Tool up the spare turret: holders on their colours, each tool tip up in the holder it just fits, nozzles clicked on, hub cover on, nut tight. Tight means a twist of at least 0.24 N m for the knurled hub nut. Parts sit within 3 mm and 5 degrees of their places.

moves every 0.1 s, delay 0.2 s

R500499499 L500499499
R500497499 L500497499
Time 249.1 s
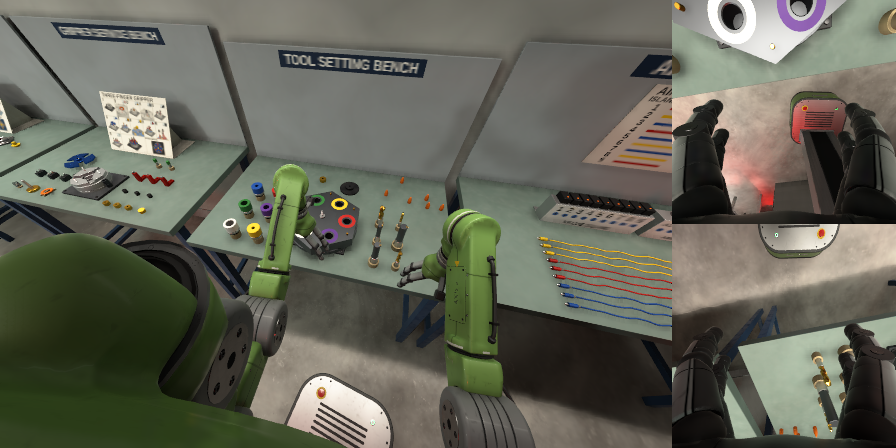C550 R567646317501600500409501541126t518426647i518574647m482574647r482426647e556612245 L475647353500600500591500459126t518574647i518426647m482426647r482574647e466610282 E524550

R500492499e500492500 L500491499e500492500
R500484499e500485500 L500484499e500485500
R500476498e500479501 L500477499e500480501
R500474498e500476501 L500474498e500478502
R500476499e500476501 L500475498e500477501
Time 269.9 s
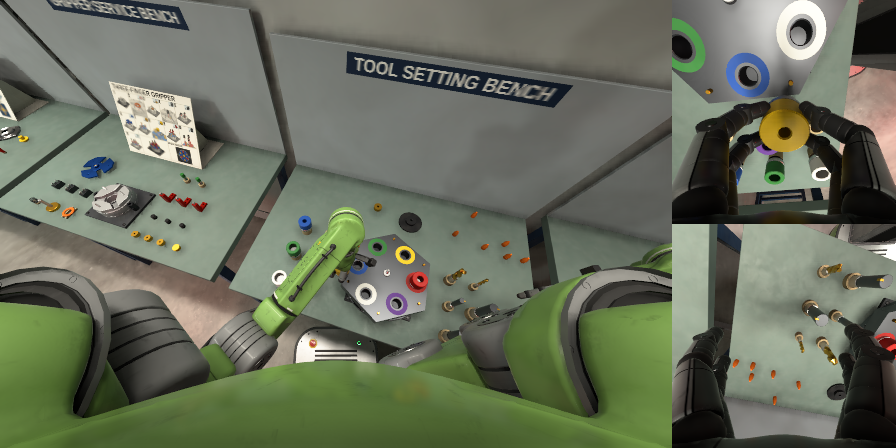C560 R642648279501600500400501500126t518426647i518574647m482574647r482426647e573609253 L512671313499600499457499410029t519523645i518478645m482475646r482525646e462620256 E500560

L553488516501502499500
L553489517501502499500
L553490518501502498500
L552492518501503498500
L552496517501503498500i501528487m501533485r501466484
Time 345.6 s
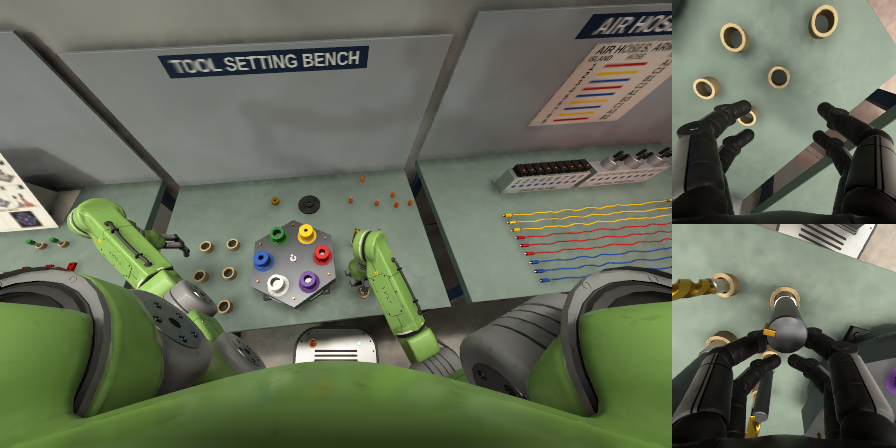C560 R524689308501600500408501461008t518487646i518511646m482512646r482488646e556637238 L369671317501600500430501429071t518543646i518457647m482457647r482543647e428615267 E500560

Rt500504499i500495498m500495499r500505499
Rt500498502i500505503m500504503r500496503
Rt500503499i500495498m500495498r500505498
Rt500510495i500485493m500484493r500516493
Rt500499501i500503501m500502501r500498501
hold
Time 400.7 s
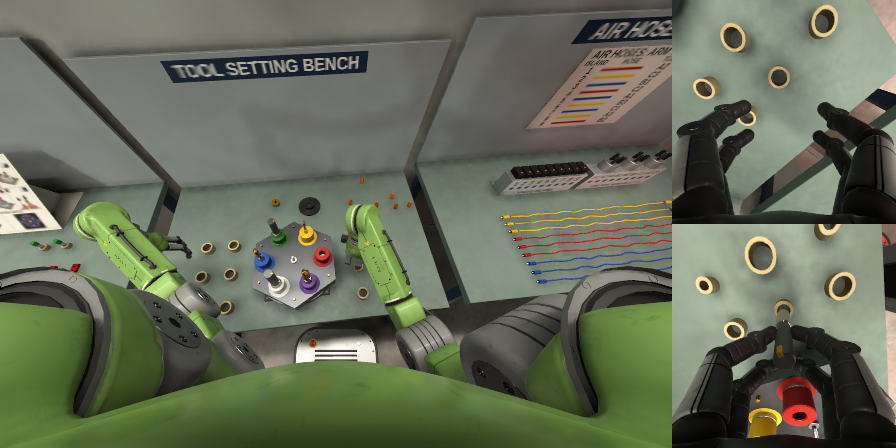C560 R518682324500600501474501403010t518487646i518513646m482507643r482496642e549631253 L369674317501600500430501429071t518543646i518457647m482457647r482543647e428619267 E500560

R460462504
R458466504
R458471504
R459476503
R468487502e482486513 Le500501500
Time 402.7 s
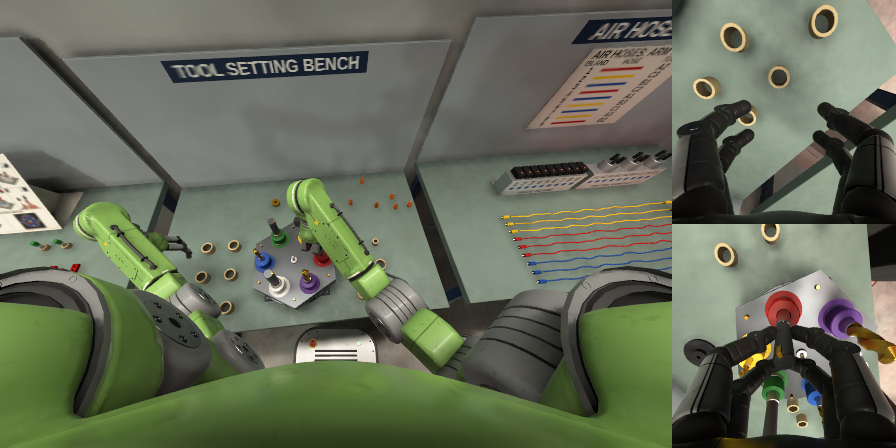C560 R486667328500600501474501403010t518487646i518513646m482507643r482496642e534622269 L369674317501600500430501429071t518543646i518457647m482457647r482543647e428619267 E500560

R501509499
R501505499
hold
R501500499
hold
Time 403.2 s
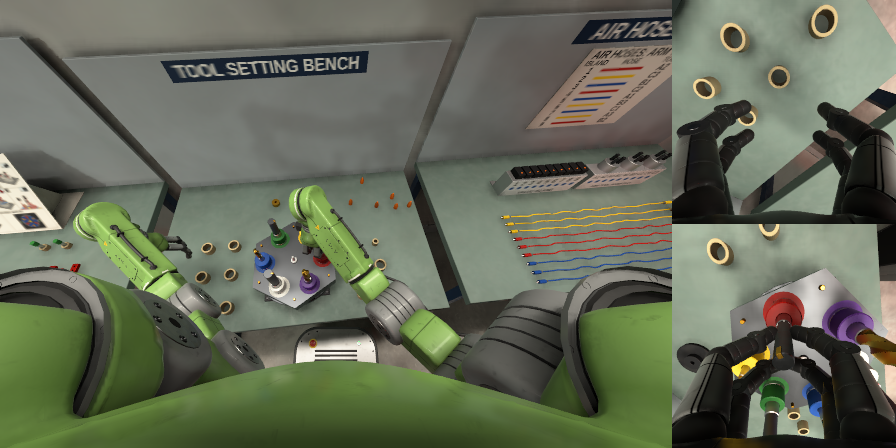C560 R486672328500600501474501403010t518487646i518513646m482507643r482496642e534624269 L369674317501600500430501429071t518543646i518457647m482457647r482543647e428619267 E500560

hold
Rt500509496i500487494m500491496r500508496
Rt500499500i500499500m500499500r500501500
R501498498i500501500m500501500r500499500
R501495498t500499500i500501500m500502500r500499500
R500483499t500499500i500502500r500498500
R501470499t500498500i500502500m500502500r500498500
R508464500500501500500t500490500i500509500m500510502r500486502
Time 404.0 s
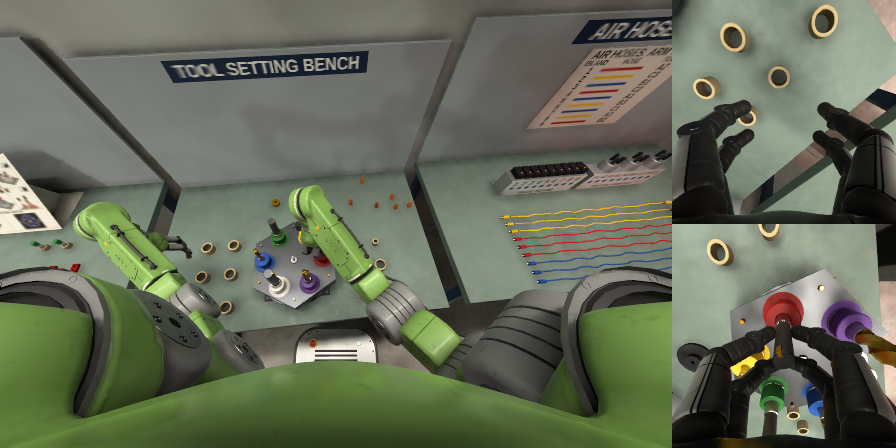C560 R486671328500600501474501403014t518485646i518515646m482509643r482494643e534624269 L369674317501600500430501429071t518543646i518457647m482457647r482543647e428619267 E500560

R517466501500503500500t500485500i500514500m500518503r500479503
R533475505500507500500m500518503r500480503
R547488508499510499500i500508500m500513501r500486501
R553500509499511499500m500507501r500493501e520492491 Le499501501
R554508510500512499500
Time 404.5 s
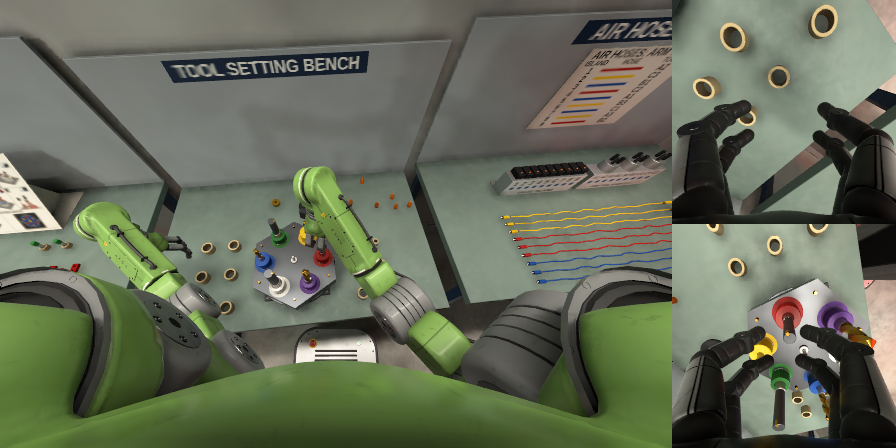C560 R493655329500600502469501405040t518471646i518527646m482524646r482477646e537617268 L369674317501600500430501429071t518543646i518457647m482457647r482543647e429619267 E500560

R555513510500513499500
R555515511500512499500m500501500r500499500
R554516512500512499500
R553517513500512500500
R553517513500512500500
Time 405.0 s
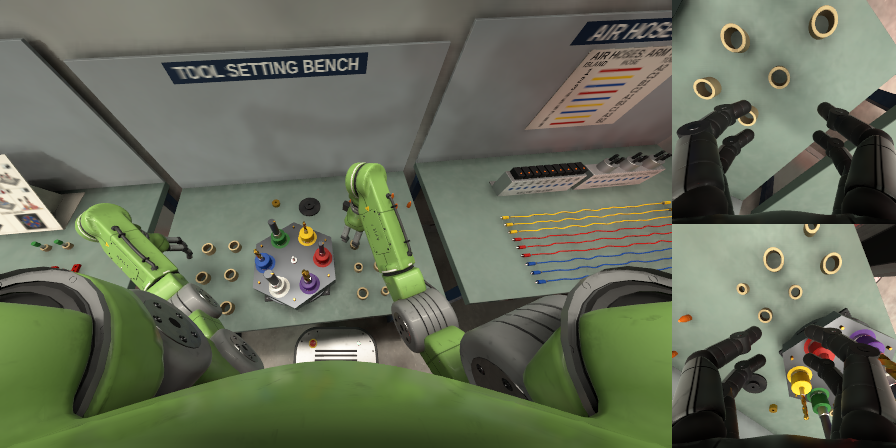C560 R522660335500600501449501414045t518469646i518530646m482530647r482470647e546618264 L369675317501600500430501429071t518543646i518457647m482457647r482543647e428621267 E500560

R553517512501512499500
R553517511501512499500
R554517511500511499500
R553516513500511499500
R552515514501512499500
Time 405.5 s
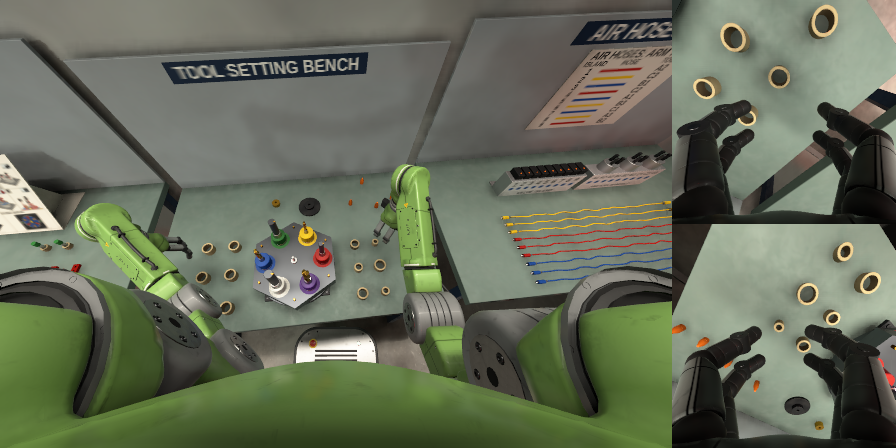C560 R553670343500600500429500429046t518469646i518530646m482531647r482469646e553623268 L369675317501600500430501429071t518543646i518457647m482457647r482543647e428621267 E500560

R551516513501512499500
R549517512501511499500
R540517509501509499500
R529515506501506499500
R516509502500503499500
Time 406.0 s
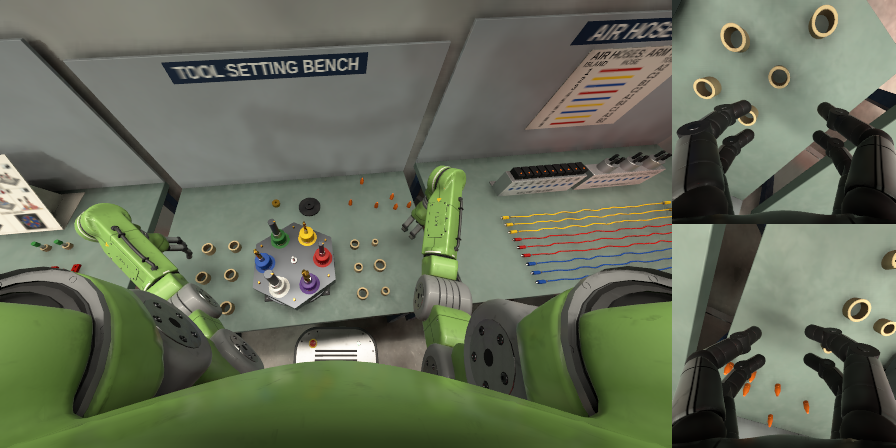C560 R580679350500600500416500446046t518469646i518530646m482531647r482469646e561625276 L369675317501600500430501429071t518543646i518457647m482457647r482543647e428621267 E500560

hold
R500500499
R499500499501500499500
hold
hold
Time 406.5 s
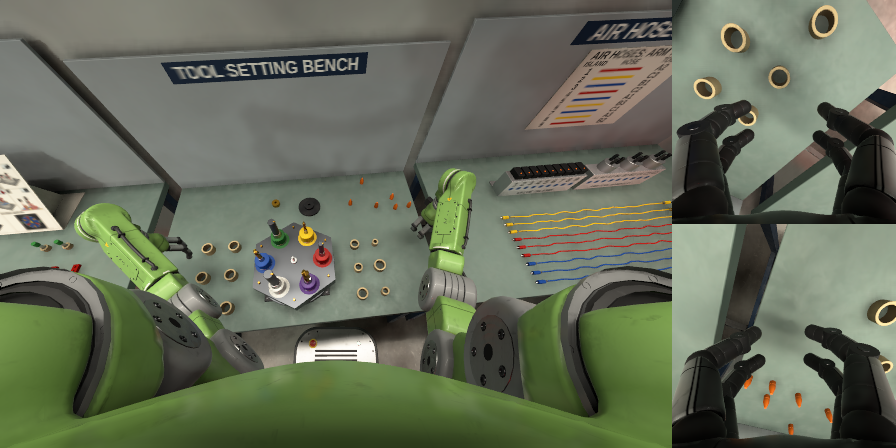C560 R586683352501600500414501449046t518469646i518530646m482531647r482469646e563625278 L369675317501600500430501429071t518543646i518457647m482457647r482543647e428621267 E500560

B500499501
B500495509
R501499499 B499488524
B499480541
B499474554
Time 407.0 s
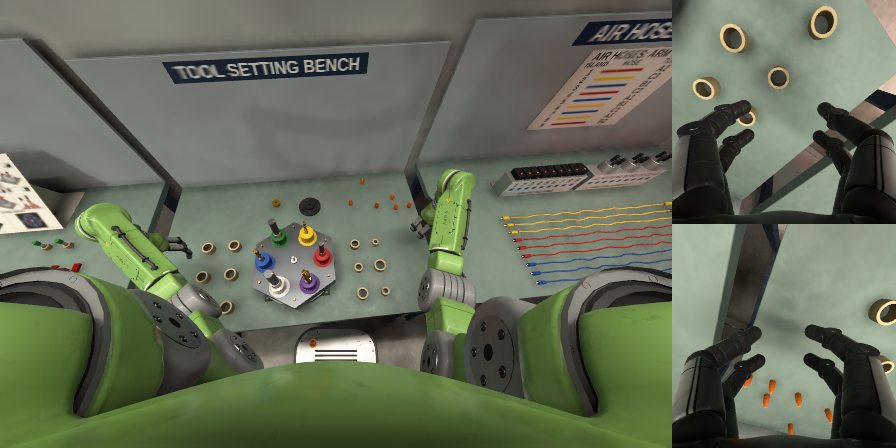C560 R586683352501600501414501449046t518469646i518530646m482531647r482469646e563625278 L369675317501600500430501429071t518543646i518457647m482457647r482543647e429620267 E500560

B499470563
B498468566
B498469564
B499473557
B499479545
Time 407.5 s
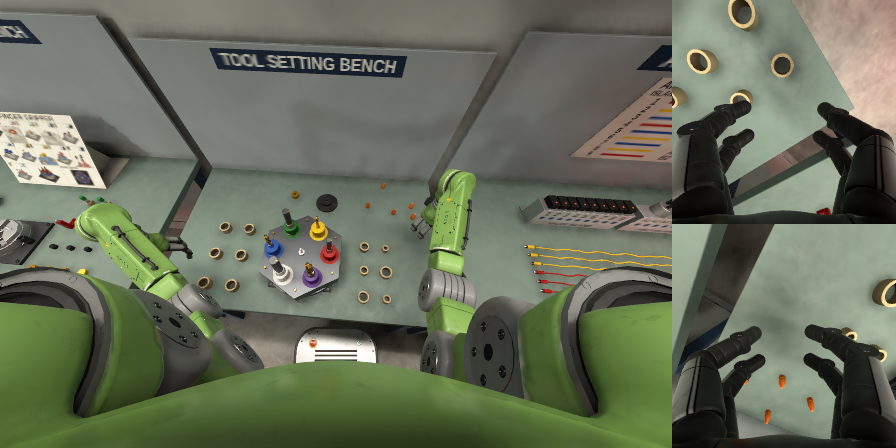C560 R586683352501600501414501449046t518469646i518530646m482531647r482469646e562625279 L369675317501600500430501429071t518543646i518457647m482457647r482543647e428621265 E500560

B499486529
B500494512
hold
hold
hold
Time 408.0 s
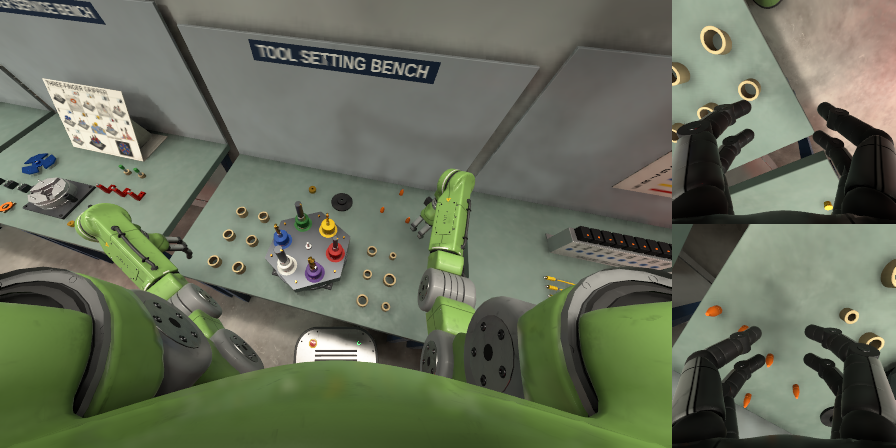C560 R585683352501600500414501449046t518469646i518530646m482531647r482469646e561625278 L368675317500600500430501429071t518543646i518457647m482457647r482543647e427621267 E500560

hold
hold
hold
hold
hold
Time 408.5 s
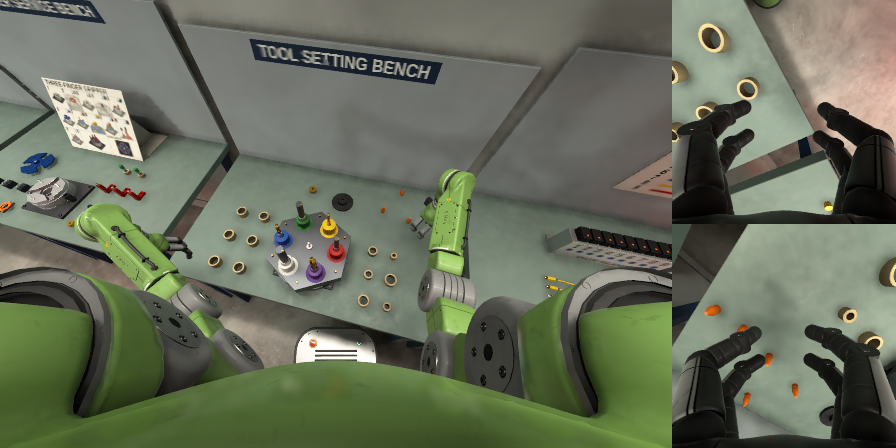C560 R586683352501600501414501449046t518469646i518530646m482531647r482469646e563625278 L369675317501600500430501429071t518543646i518457647m482457647r482543647e428621267 E500560

hold
R513504503500503500500t500501501i500498500m500497500r500503500
R528509506500506500500t500505499i500491498m500491498r500509498
R540513509500509500500t500501500i500497500m500497500r500503500
R547517511500511500500i500502500m500502500r500498500
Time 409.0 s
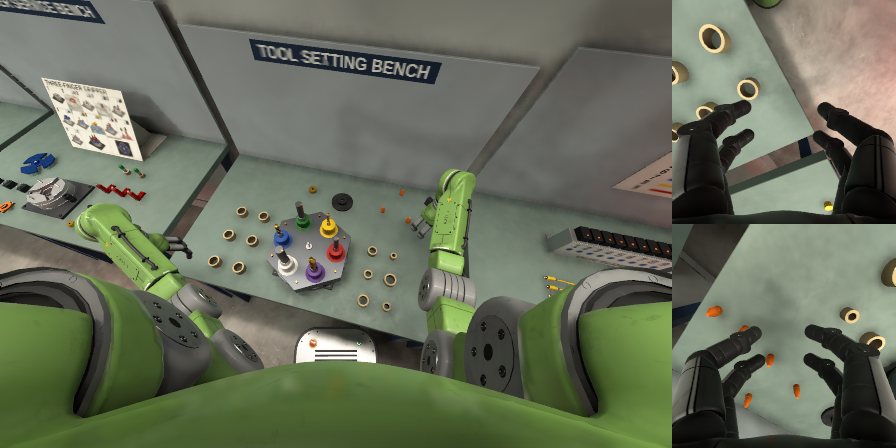C560 R588684352501600500413501451045t518469646i518530646m482531647r482470646e564625279 L369675317501600500430501429071t518543646i518457647m482457647r482543647e428621267 E500560

R549519512501511500500i500505501r500495501
R548519511501511500500
R538518509501509500500
R525516506501506499500
R512510502
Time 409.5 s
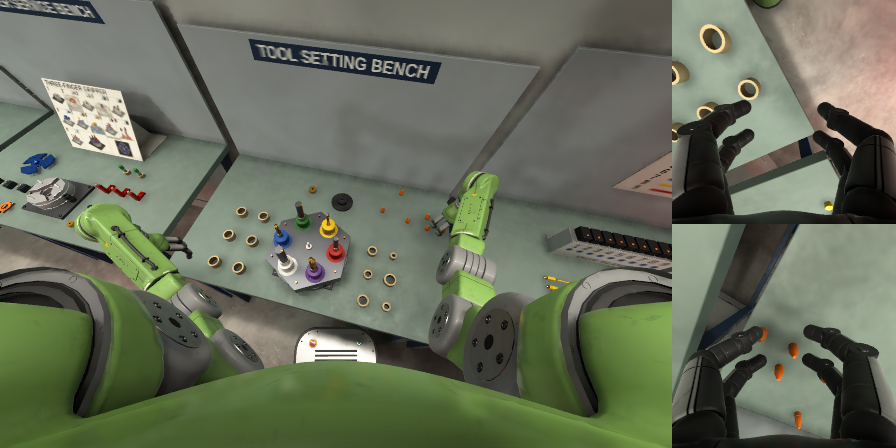C560 R612693358500600499405500468043t518470646i518529646m482529646r482471646e576621291 L369675317501600500430501429071t518543646i518457647m482457647r482543647e428621266 E500560

hold
hold
hold
hold
hold
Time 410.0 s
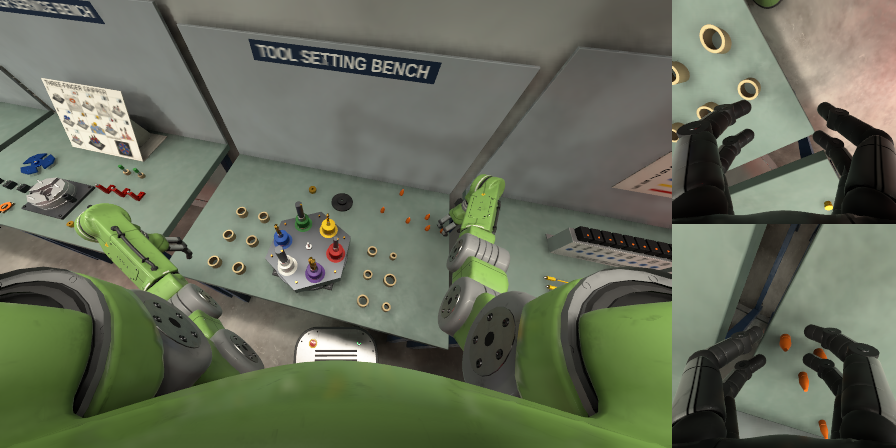C560 R619698360501600500404501473044t518470646i518530646m482530646r482470646e581618295 L369675317501600500430501429071t518543646i518457647m482457647r482543647e428621266 E500560

R500500500
hold
hold
hold
R499509498
R498520497
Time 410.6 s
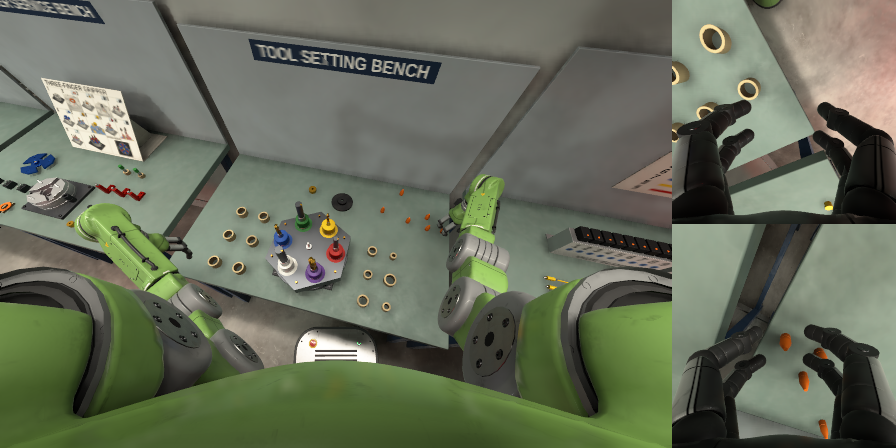C560 R619698360501600500404501473044t518470646i518530646m482530646r482470646e581618295 L369675317500600500430501429071t518543646i518457647m482457647r482543647e428621266 E500560

R498523497
R499519498
R499510498
hold
R500499499
